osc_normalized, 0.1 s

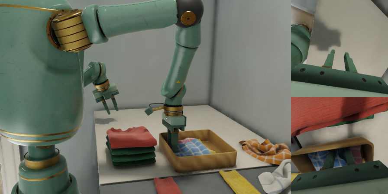R 361 -335 827, -6 -8 -99, 40 91 -10, 30. L 360 93 862, 35 -2 -94, 89 -30 34, 30. Base. Camera -233 -977 1222, 58 78 -24, 81 -59 1

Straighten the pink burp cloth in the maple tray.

[0.000, -0.008, 0.001, -0.007, 0.000, 0.001, 0.50, 0.000, 0.000, 0.000, 0.000, 0.000, 0.000, 0.45, 0.000, 0.000, 0.000]
